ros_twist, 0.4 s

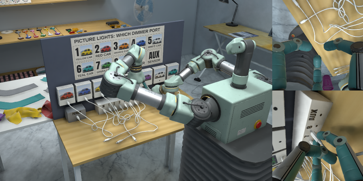R 612 68 69, 75 12 -65, -66 23 -72, 19, tips 0 29 102, 7 2 147, -15 6 151. L 421 286 227, 0 0 -100, 100 0 0, 28, tips 0 23 133, 19 -11 133, -18 -11 132. Base. Camera -649 927 924, 76 -46 -47, -51 -86 0

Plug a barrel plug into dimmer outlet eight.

right_twist: {linear: {x: 0.008, y: 0.001, z: -0.050}, angular: {x: 0.00, y: -0.02, z: -0.01}}
right_gripper: {position: 0.004}
right_thumb: {thumb_x: 0.000, thumb_y: 0.000, thumb_z: 0.000}
right_index: {index_x: 0.000, index_y: 0.000, index_z: 0.000}
right_middle: {middle_x: 0.000, middle_y: 0.000, middle_z: 0.000}
left_twist: {linear: {x: 0.000, y: 0.000, z: 0.000}, angular: {x: 0.00, y: 0.00, z: 0.00}}
left_gripper: {position: 0.029}
left_thumb: {thumb_x: 0.000, thumb_y: 0.000, thumb_z: 0.000}
left_index: {index_x: 0.000, index_y: 0.000, index_z: 0.000}
left_middle: {middle_x: 0.000, middle_y: 0.000, middle_z: 0.000}
cmd_vel: {linear: {x: 0.000, y: 0.000}, angular: {z: 0.000}}
